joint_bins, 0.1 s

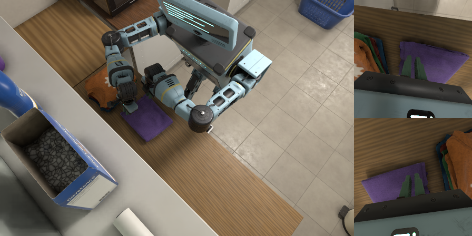R joints 112 23 -82 93 77 -99 -107, 545 -103 994, 17 -10 -98, -10 -99 9, 10. L joints 119 3 -90 104 85 -85 94, 398 -88 991, 17 -10 -98, 12 99 -8, 10. Torso joints 432. Base. Camera 752 430 2134, -29 -26 -92, -69 72 2

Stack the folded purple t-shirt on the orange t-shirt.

129 122 127 123 128 126 129 46 127 135 129 134 127 129 129 46 128 128 128 128
